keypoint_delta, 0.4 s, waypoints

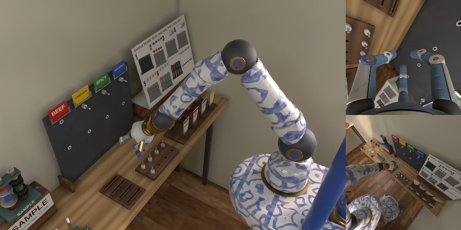R -169 893 881, -54 77 35, -64 -64 42, 36, tips 0 -26 147, 23 13 146, -23 13 147. Base. Camera 1088, 0 65 76, 100 0 0

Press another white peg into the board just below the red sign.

R510541519593528439567569457t500500500i499499500m500500500
